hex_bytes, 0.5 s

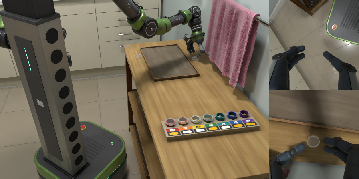R 337 696 1398, -1 100 3, -40 -3 91, 44, tips 0 -31 129, 12 30 130, -12 30 130. L -459 795 1458, 15 94 31, -43 34 -84, 49, tips 0 34 146, 12 -33 147, -12 -33 147. Base. Camera 1482, -1 55 83, 100 3 0

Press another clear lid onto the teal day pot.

7BD7C893C800800800A728008008008008008008008008008008008008008008009B9800800800800800800800800800800800800
